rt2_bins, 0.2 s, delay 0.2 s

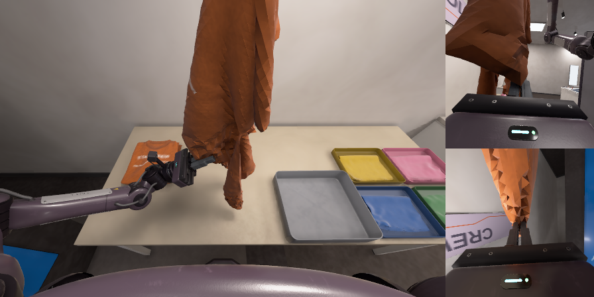R 457 -47 921, 54 77 -34, -82 57 -1, 5. L 417 37 460, 9 -90 42, -100 -9 0, 3. Base. Head 0 50. Camera 133 1 846, 64 0 -77, 0 -100 0

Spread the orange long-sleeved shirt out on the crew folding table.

0 129 113 114 128 128 128 245 131 144 142 139 131 133 243 128 128 128 128 128
